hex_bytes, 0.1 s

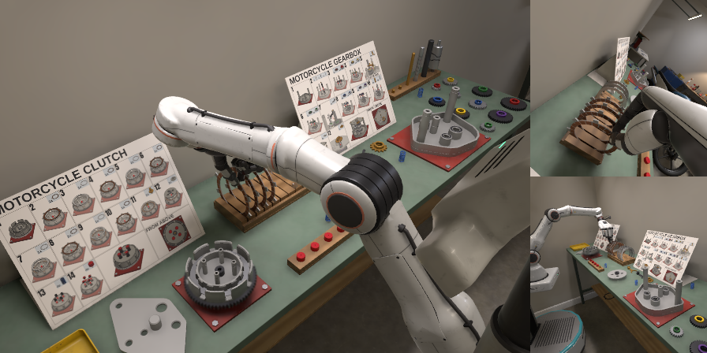R -77 727 902, 8 99 7, 74 -10 66, 0, tips 21 56 177, 23 78 179, 9 62 106, -14 57 94, -30 56 84. Base. Camera 1727, -1 63 78, 100 1 0

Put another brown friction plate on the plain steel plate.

800800800800800800FF380C89A7C081777B7BF8007F37DA8008007E68008007E6800800800
